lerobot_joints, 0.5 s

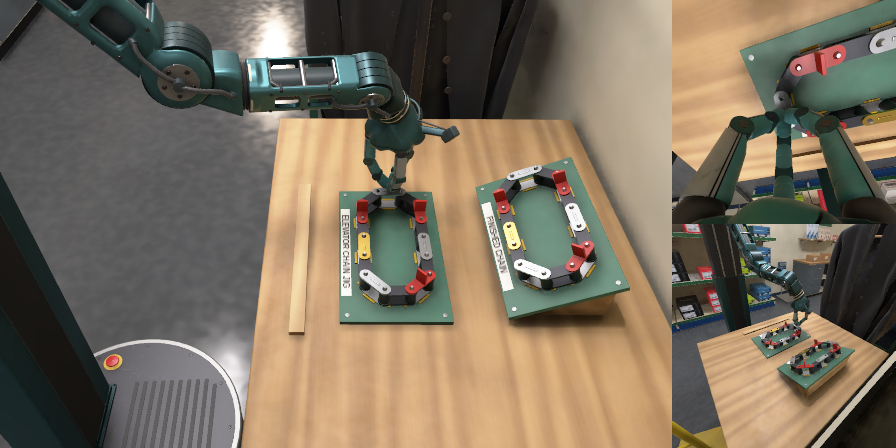R joints -8 31 55 26 -54 138, 592 115 65, 0 0 -100, -75 -66 0, 0, tips 0 -6 153, 7 4 152, -6 3 153. Torso joints 839. Base. Camera 453 -681 752, 4 71 -70, 100 -5 1
{"j1.pos": -8.4, "j2.pos": 30.8, "j3.pos": 55.4, "j4.pos": 25.5, "j5.pos": -53.7, "j6.pos": 138.1, "grip.pos": 0, "thumb_x.pos": 0.0, "thumb_y.pos": -6.4, "thumb_z.pos": 153.2, "index_x.pos": 6.6, "index_y.pos": 3.8, "index_z.pos": 152.1, "middle_x.pos": -5.8, "middle_y.pos": 3.4, "middle_z.pos": 153.2, "t1.pos": 839.1, "forward.pos": 0.0, "left.pos": 0.0, "turn_left.pos": 0.0}

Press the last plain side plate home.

{"j1.pos": -8.2, "j2.pos": 30.9, "j3.pos": 53.5, "j4.pos": 26.3, "j5.pos": -52.2, "j6.pos": 136.9, "grip.pos": 1, "thumb_x.pos": 0.0, "thumb_y.pos": 6.6, "thumb_z.pos": 145.4, "index_x.pos": -6.8, "index_y.pos": -3.8, "index_z.pos": 142.6, "middle_x.pos": 10.4, "middle_y.pos": -6.2, "middle_z.pos": 142.5, "t1.pos": 839.1, "forward.pos": 0.0, "left.pos": 0.0, "turn_left.pos": 0.0}
